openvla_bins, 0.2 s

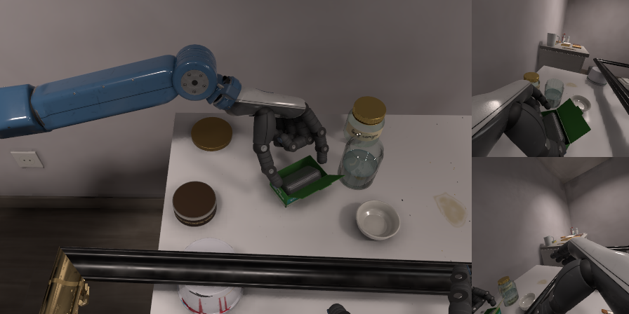R 210 182 577, 10 -35 93, 91 -34 -23, 136, tips 21 -15 175, 30 148 177, 6 149 178, -18 150 173, -40 147 146. L 125 19 896, 34 90 26, -85 42 -32, 58, tips 21 -12 176, 21 -121 178, 9 -62 105, -14 -57 94, -30 -55 85. Camera 790, 0 -61 -80

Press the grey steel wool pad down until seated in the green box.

128 128 128 128 128 128 255 128 128 128 128 128 128 128 128 128 128 128 128 128 128 128 128 128 128 128 128 128 110 128 128 128 128 129 128 128 128 128 128 128 128 128 128 128
